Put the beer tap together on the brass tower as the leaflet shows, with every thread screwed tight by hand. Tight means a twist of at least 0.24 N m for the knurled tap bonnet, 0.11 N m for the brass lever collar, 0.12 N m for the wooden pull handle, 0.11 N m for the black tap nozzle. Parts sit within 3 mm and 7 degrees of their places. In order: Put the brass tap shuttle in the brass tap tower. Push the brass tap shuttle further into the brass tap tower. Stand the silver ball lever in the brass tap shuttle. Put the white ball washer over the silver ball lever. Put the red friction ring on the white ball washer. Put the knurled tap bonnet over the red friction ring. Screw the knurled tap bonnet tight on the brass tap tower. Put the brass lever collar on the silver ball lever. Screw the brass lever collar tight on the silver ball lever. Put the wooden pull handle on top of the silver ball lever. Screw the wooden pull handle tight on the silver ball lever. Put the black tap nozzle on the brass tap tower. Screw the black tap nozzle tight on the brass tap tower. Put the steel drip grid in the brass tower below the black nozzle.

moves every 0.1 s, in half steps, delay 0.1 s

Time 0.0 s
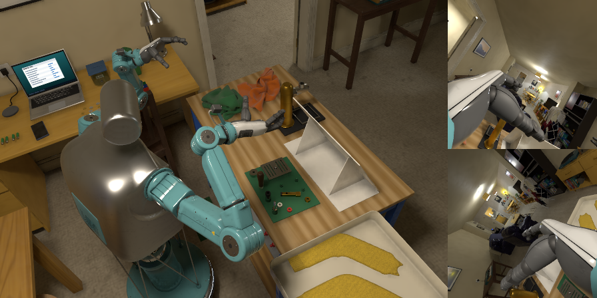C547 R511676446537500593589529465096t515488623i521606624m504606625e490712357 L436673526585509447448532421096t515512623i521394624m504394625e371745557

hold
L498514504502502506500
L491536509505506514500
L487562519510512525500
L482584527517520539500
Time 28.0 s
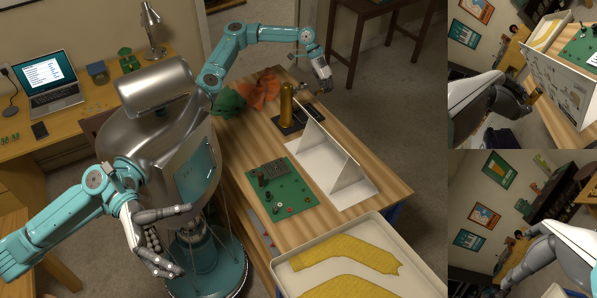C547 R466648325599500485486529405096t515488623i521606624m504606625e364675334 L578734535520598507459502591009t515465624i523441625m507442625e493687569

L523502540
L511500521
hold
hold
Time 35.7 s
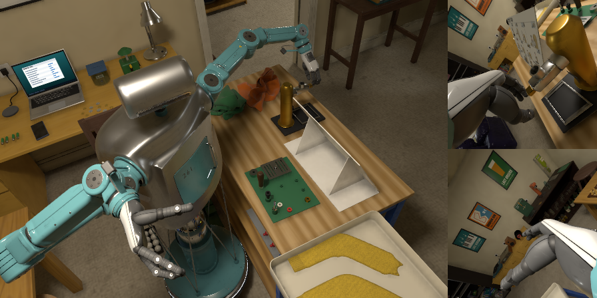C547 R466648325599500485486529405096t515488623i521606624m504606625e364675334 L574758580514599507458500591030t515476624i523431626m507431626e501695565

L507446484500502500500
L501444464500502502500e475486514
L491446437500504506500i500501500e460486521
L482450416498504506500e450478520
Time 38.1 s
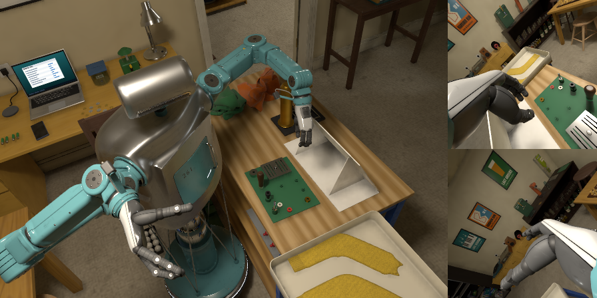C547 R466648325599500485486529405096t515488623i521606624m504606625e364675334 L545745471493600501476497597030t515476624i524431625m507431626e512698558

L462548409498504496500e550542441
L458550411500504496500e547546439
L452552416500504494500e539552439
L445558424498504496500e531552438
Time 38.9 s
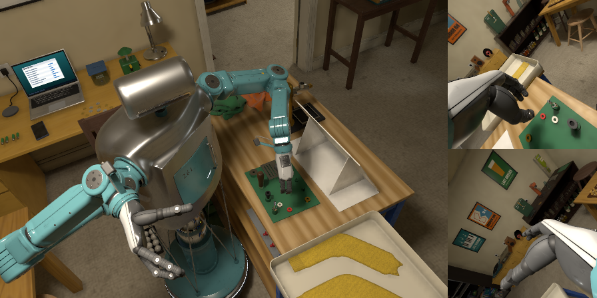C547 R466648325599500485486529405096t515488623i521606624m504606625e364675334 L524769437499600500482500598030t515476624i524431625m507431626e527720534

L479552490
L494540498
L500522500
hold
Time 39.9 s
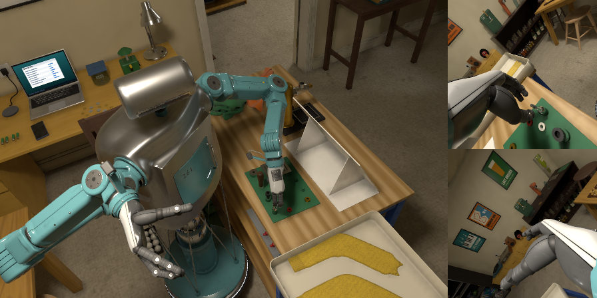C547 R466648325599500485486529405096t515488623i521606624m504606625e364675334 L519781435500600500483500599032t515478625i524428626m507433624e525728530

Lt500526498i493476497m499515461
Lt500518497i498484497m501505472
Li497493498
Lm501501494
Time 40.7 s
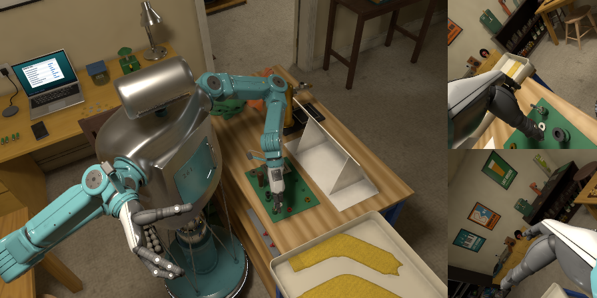C547 R466648325599500485486529405096t515488623i521606624m504606625e364675334 L519781435500600500483500599069t515511623i515397625m506457575e525728530

L502508500t500487497
L502510500t500489491i500509492
L500514500t501487483i500510487
L500514500i501511483
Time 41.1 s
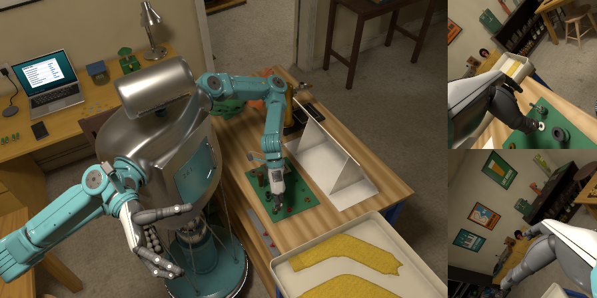C547 R466648325599500485486529405096t515488623i521606624m504606625e364675334 L519783435500600500483500599044t515493622i515411625m506457575e525728530

L500510500t501490490i501509488
L500508500498500500500t500489496i501510494
L500508500t501490499i501510499
L502510500t500497499i501503499m500500499
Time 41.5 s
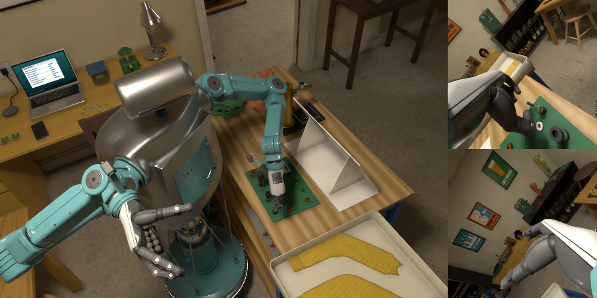C547 R466648325599500485486529405096t515488623i521606624m504606625e364675334 L519785435500600500483500599025t517480607i516425608m506457575e524729530

L502514500t500503500i500501500
L500520500t500502500i500502500
L500526500t500499500
L500524500t500496500
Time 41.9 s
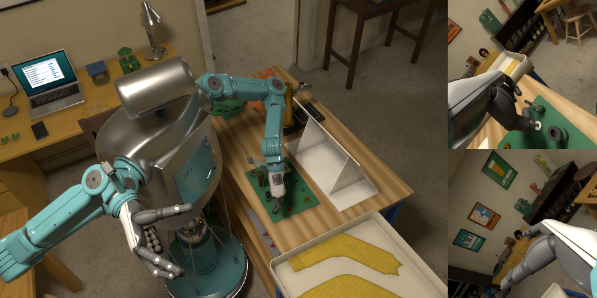C547 R466648325599500485486529405096t515488623i521606624m504606625e364675334 L519788435500600500483500599020t517478607i517430608m506457574e524731530

L500516498t500496499i500504499
L498510500t501491497i502509496m500500497
L500504500t500501500i500501500m500500501
Lt500501501i499497501m500500501
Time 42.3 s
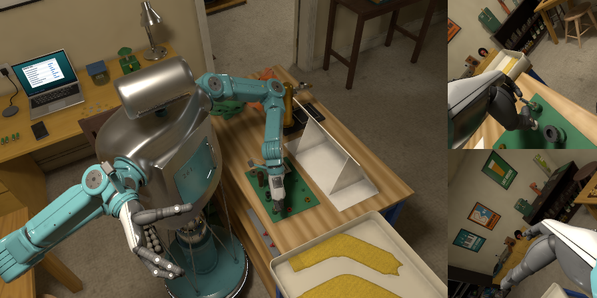C547 R466648325599500485486529405096t515488623i521606624m504606625e364675334 L519792434500600499483500599012t517473606i518435607m506457573e523732530

hold
hold
Lt500498500i500503500
Lt501495500i501505500
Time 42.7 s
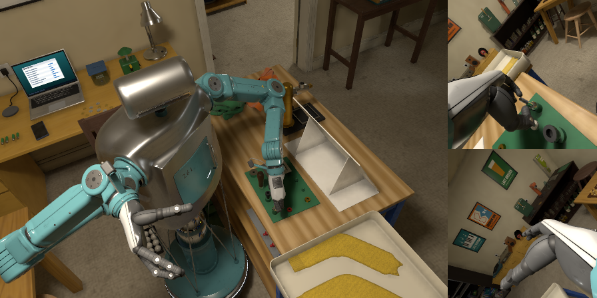C547 R466648325599500485486529405096t515488623i521606624m504606625e364675334 L519792434500600499483500599014t517474607i517433608m506457574e523732530

hold
Li501505500
Lt500498500i500505500
Lt500498500i500505500
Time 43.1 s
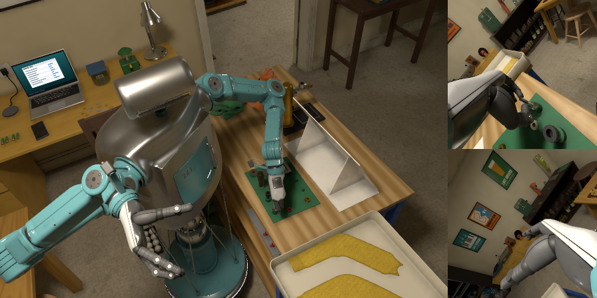C547 R466648325599500485486529405096t515488623i521606624m504606625e364675334 L519792434500600499483501599006t518469607i518439608m506457574e523732530

Lt500498500i500505500
Lt500497500i501505500
Lt500497500i501505500
Lt500496500i501505500
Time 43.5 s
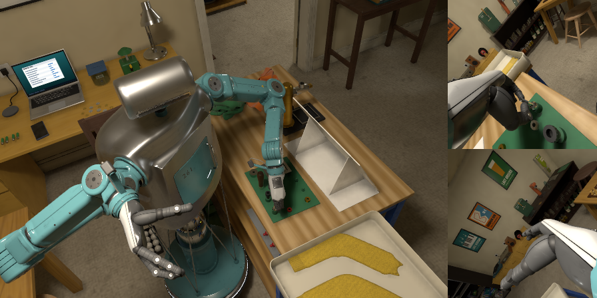C547 R466648325599500485486529405096t515488623i521606624m504606625e364675334 L519792434500600499483501599001t518466607i519444608m506457574e523732530

Lt500498500i500501500
Lt500499498i500502498
Lt500497497i500504497m500500497
Li501505497
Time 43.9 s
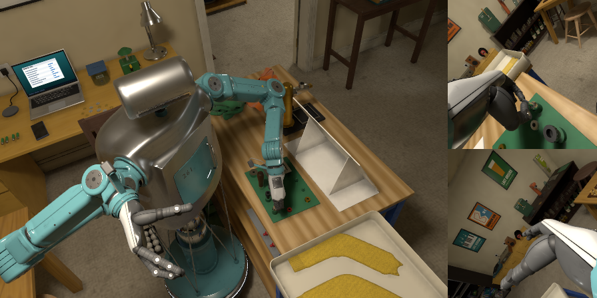C547 R466648325599500485486529405096t515488623i521606624m504606625e364675334 L519792434500600499483500599000t517465607i519446608m506457574e523732530

Lt501495498i501505498m500500497
Lm500500497
Lm500500497
Lm500500497
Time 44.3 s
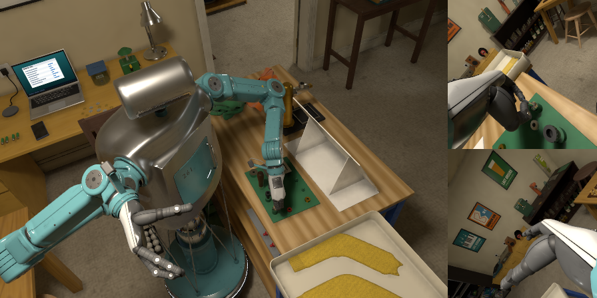C547 R466648325599500485486529405096t515488623i521606624m504606625e364675334 L519792434500600499483501599000t518465606i519447608m507457570e523732530

Lm500500497
hold
L500494500t500498499i500503499m500500497
L500486502i500502499m500499498
L500474502m500499500
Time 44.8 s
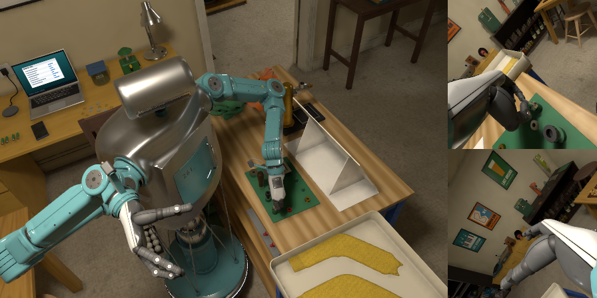C547 R466648325599500485486529405096t515488623i521606624m504606625e364675334 L519792434500600499483501599000t518465606i519447608m507457566e523732530

L500464500
L500460498m500500502
L500466500
L498478500
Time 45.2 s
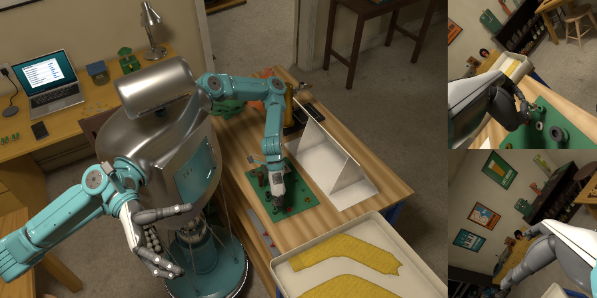C547 R466648325599500485486529405096t515488623i521606624m504606625e364675334 L519785435500600499483501599000t517465606i519447608m507456566e524730531

L500490500
hold
hold
L504478500
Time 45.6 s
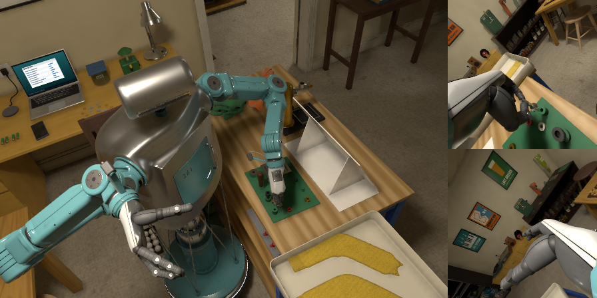C547 R466648325599500485486529405096t515488623i521606624m504606625e364675334 L519782435500600499483500599000t517465606i519447608m507456567e525729531

L510456503
L531438510
L551428518500500498500e513446521
L566422525e508440527
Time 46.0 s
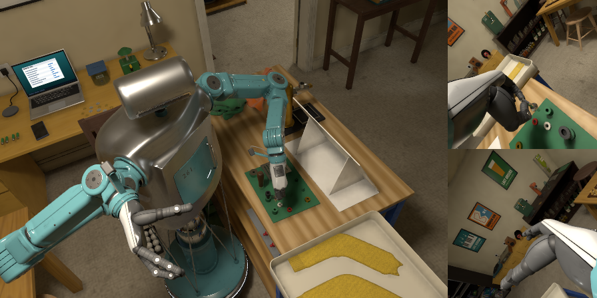C547 R466648325599500485486529405096t515488623i521606624m504606625e364675334 L522774436500600499483501599000t517465606i519447608m507456567e526724532

L568424531500500496500e500448532
L563426545498500496500e489448541
L554428560498500496500
L543432575498498496500
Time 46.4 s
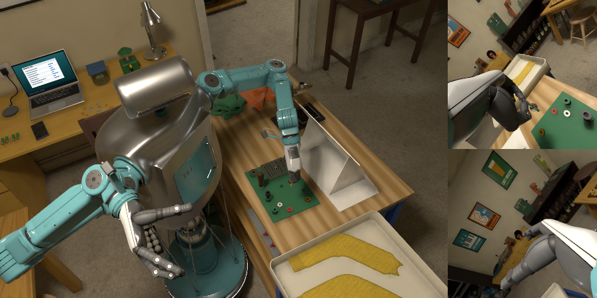C547 R466648325599500485486529405096t515488623i521606624m504606625e364675334 L536758442503600499483502599000t517465606i519447608m507456567e526712539

L534438583500498494500i501503498m500500501
L528444588t501497499
L521448594500500496500i501504498m500500499
L517450597498498498500t501496499m500500498
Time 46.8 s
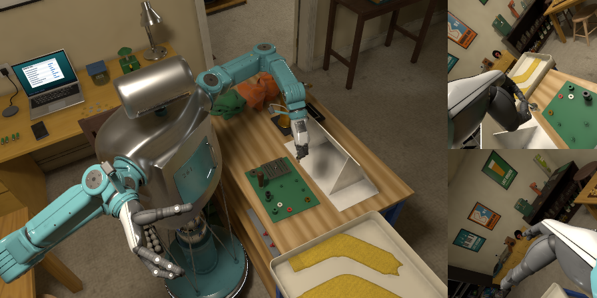C547 R466648325599500485486529405096t515488623i521606624m504606625e364675334 L544744460506600498482503598000t517465606i519447608m507456568e517702553

L513452599498498498500t501496498i501505497m500500497
L513452599t501495498m500500497
L513452599m500499498
L513454597500500500500i500505497m500499498e436478529
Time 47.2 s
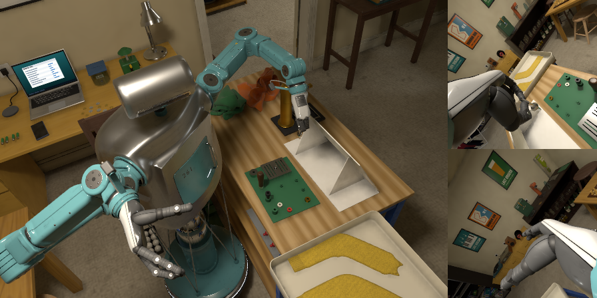C547 R466648325599500485486529405096t515488623i521606624m504606625e364675334 L547734481509600497481505598000t518465606i520447608m507456565e501691565

L513454599
L513458601500498502500
L515460601500498504500
L517466603500500504500
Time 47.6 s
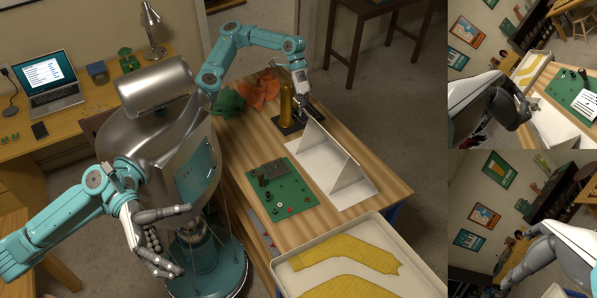C547 R466648325599500485486529405096t515488623i521606624m504606625e364675334 L550724502509600496481506598000t518465606i519448608m507455563e488686570

L518472606500500504500
L518482608500498504500
L520490608500498506500
L522502608
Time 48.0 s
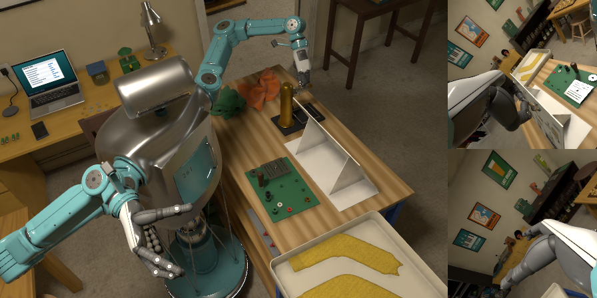C547 R466648325599500485486529405096t515488623i521606624m504606625e364675334 L553718524507600494480507598000t518465606i519448608m507455563e482685572

L524514606502500506500
L525524604502498506500
L527530604502498506500
L525538600502500506500
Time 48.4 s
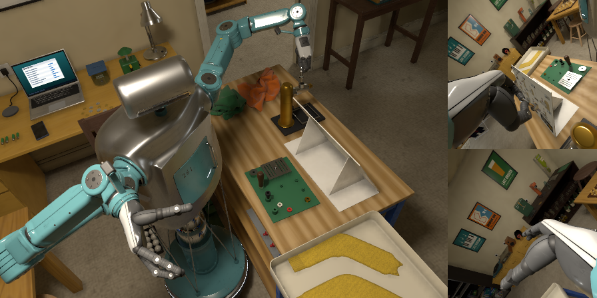C547 R466648325599500485486529405096t515488623i521606624m504606625e364675334 L557719547503600493479507597000t518465606i519448608m507455563e486687571

L524546590502500506500
L517554563
L509556537
L505550516
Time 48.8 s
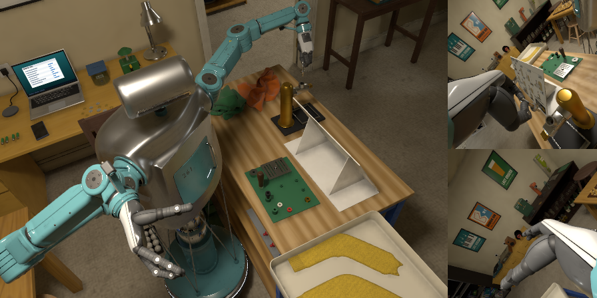C547 R466648325599500485486529405096t515488623i521606624m504606625e364675334 L562728565500600492479508597000t518465606i519448608m507455563e496690567

L502538504i501504498
L500522500t500497499i500503499m500500501
L500508500t500498499m500501502
Lm500501503
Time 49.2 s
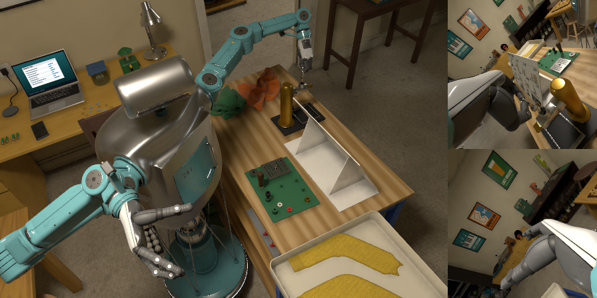C547 R466648325599500485486529405096t515488623i521606624m504606625e364675334 L562736567500600493479507597000t518465606i519448608m507455563e497691567

Lm500501503
Lm500500503
hold
hold
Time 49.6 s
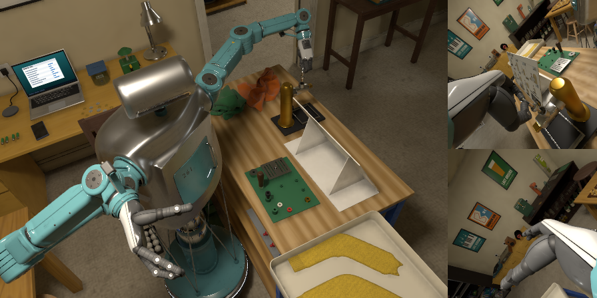C547 R466648325599500485486529405096t515488623i521606624m504606625e364675334 L562736567500600493479506597000t518465606i519448608m507456567e497691567

L498502500498498502500
L498504500496498502500
L498506500
L498508500
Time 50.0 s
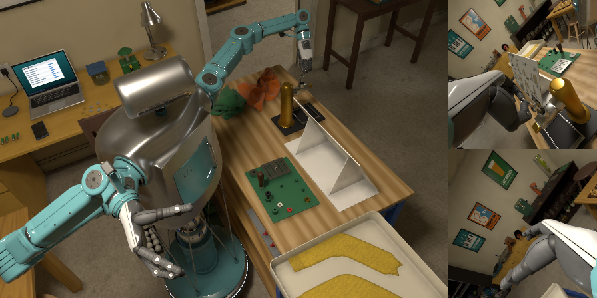C547 R466648325599500485486529405096t515488623i521606624m504606625e364675334 L562737567499600492478508597000t518465606i519448608m507456567e497691567

L498510500
L500512500
L500522500
L500534500
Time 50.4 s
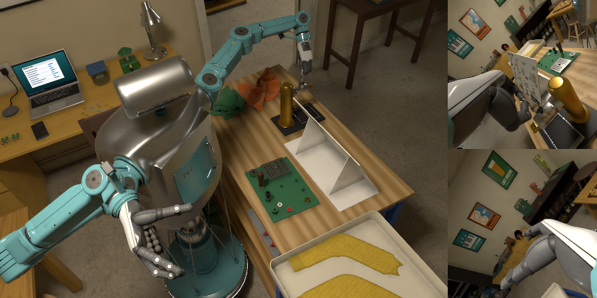C547 R466648325599500485486529405096t515488623i521606624m504606625e364675334 L562739567499600492478508597000t518465606i519448608m507456567e497691567

L500538500
L500536500
L500526500500498500500
L500512500
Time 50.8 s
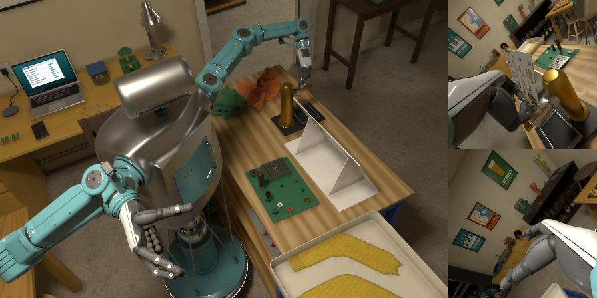C547 R466648325599500485486529405096t515488623i521606624m504606625e364675334 L562747567499600492477508597000t518465606i519448608m507456567e498692567

L500504500
hold
hold
L500500500500492500500
L500500500500482500500
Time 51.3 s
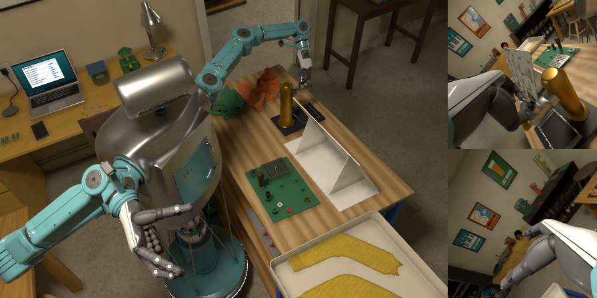C547 R466648325599500485486529405096t515488623i521606624m504606625e364675334 L562748567499600492477508597000t518465606i519448608m507456567e498693567

L498500502500476500500
L500500502500476500500
L500500500500484500500
L500500500
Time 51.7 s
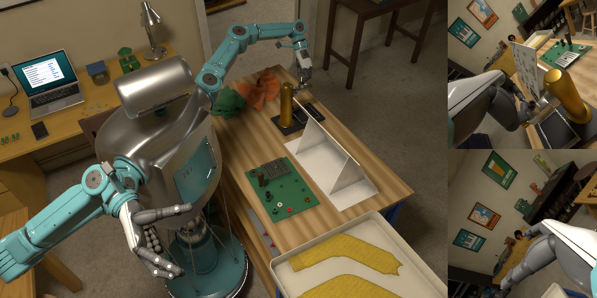C547 R466648325599500485486529405096t515488623i521606624m504606625e364675334 L562748567500600492462508592000t518465606i519448608m507456567e492690569

hold
hold
Lt500499500i500501499
L500500500500498500500t500501500i500501500
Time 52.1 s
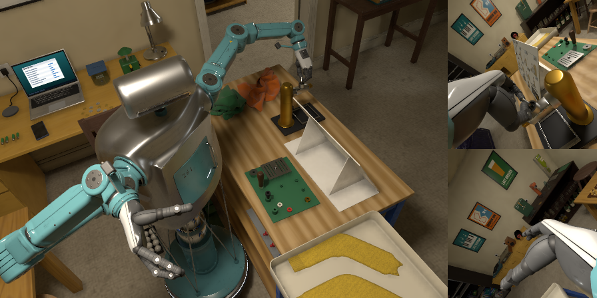C547 R466648325599500485486529405096t515488623i521606624m504606625e364675334 L562748567500600492460508591000t518465606i519448608m507456567e491690569

Li500499500
Lt500502500i500498500
Lt500502500i500497500
Lt500503500i499497500
Lt500507500i499489500m500500502
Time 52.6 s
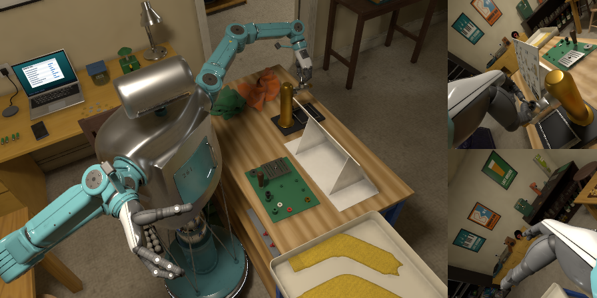C547 R466648325599500485486529405096t515488623i521606624m504606625e364675334 L562748567501600492459508591002t518467607i519446608m507456567e491690569

Lt499508499i498487499m500501504
Lt500506500m500501505
Lt500502500m499500504
L500488502m499500503
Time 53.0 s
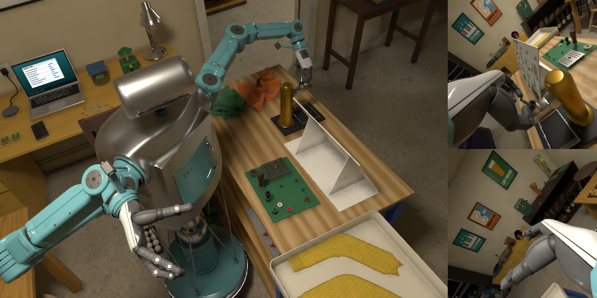C547 R466648325599500485486529405096t515488623i521606624m504606625e364675334 L562748567501600492459508591015t517475606i517433608m507457571e491690569

L500468504t500499500
L498450498m500500501
L495444484
L489446459500502504500
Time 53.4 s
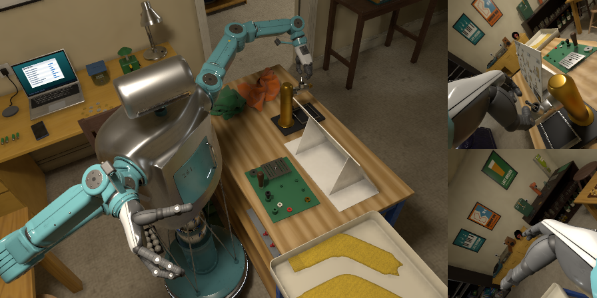C547 R466648325599500485486529405096t515488623i521606624m504606625e364675334 L562742568501600492459508591016t517475606i517432607m506457574e490689570

L481454428500502506500
L477464406499502508500
L473472396499502508500
L476484394499502510500
